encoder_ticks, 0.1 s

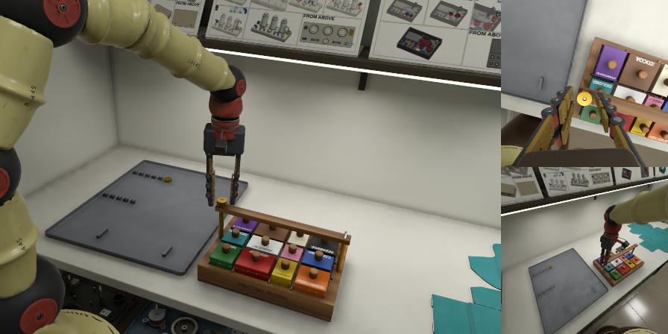R joints -9 -5 27 97 0 61 -36, 511 74 1042, -1 0 -100, 70 -71 -1, 38. Torso joints 146. Base. Camera -55 -549 1545, 65 61 -45, 71 -70 6
1950,1993,2359,3154,2049,2738,1636,38,146,0,0,2048

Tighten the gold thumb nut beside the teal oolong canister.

1951,1990,2359,3156,2052,2735,1633,0,146,0,0,2048
